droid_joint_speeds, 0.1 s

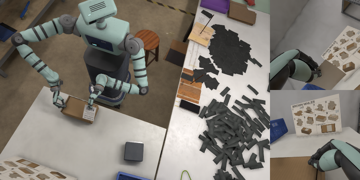R joints 93 64 -107 113 155 37 -7, 567 -87 849, 18 81 -56, 98 -22 0, 0, tips 10 42 102, 17 38 103, 2 42 104. L joints 49 39 -56 128 -6 -104 106, 538 97 928, 82 5 -57, -57 0 -82, 0, tips 13 -38 103, 17 -46 104, 3 -47 104. Torso joints 175. Base. Camera 819 379 1992, -42 -4 -91, -30 95 10

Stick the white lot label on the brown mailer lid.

[-0.01, -0.01, 0.00, 0.00, 0.00, 0.02, -0.01, 1.00, 0.000, 0.000, 0.000, 0.000, 0.000, 0.000, 0.000, 0.000, 0.000, 0.19, -0.63, -0.22, -0.35, -0.09, -0.18, -0.01, 1.00, 0.000, 0.000, 0.000, 0.000, 0.000, 0.000, 0.000, 0.000, 0.000, -0.002, 0.000, 0.000, 0.00]
